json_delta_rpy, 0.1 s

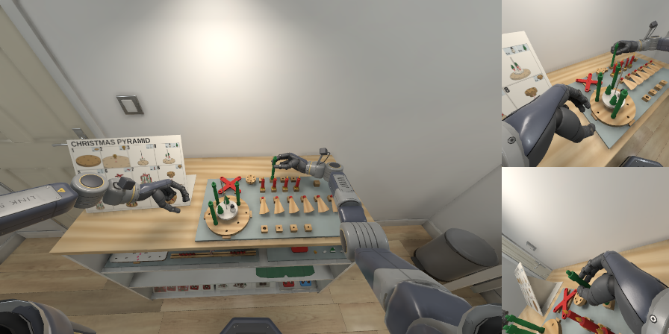R 681 -105 123, -18 97 -18, 98 18 0, 11, tips 15 34 124, 24 60 125, 7 61 125, -10 40 61, -21 40 55. L 452 241 141, -15 -55 -82, -96 27 0, 31, tips 15 -24 124, 24 -70 125, 6 -70 125, -10 -40 66, -21 -39 60. Base. Camera 118 2 614, 74 0 -67, 1 -100 0

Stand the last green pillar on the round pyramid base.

{"right": {"grip": 0.00}}
